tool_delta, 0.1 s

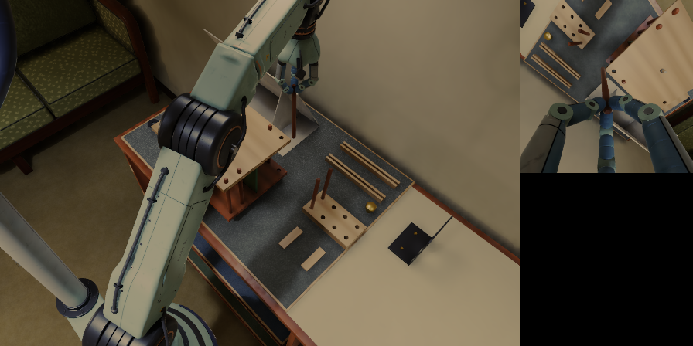R 83 629 665, 1 100 0, -85 0 52, 7, tips 0 -10 146, 10 6 148, -10 6 148. Base. Camera 1876, 0 83 56, 100 0 0

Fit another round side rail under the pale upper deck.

R506520499499500500493t500507496i488494494m512494494 B500500500
